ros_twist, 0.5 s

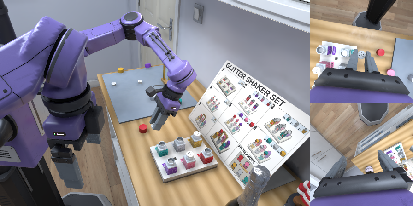R 335 -261 323, 0 0 -100, 0 100 0, 94. L 441 80 119, -38 -16 -91, -40 92 1, 24. Base. Camera 490 -527 654, -7 81 -59, 100 9 1

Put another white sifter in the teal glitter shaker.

right_twist: {linear: {x: 0.000, y: 0.000, z: 0.000}, angular: {x: 0.00, y: 0.00, z: 0.00}}
right_gripper: {position: 0.094}
left_twist: {linear: {x: 0.035, y: -0.048, z: -0.026}, angular: {x: 0.00, y: 0.00, z: 0.00}}
left_gripper: {position: 0.000}
cmd_vel: {linear: {x: 0.000, y: 0.000}, angular: {z: 0.000}}
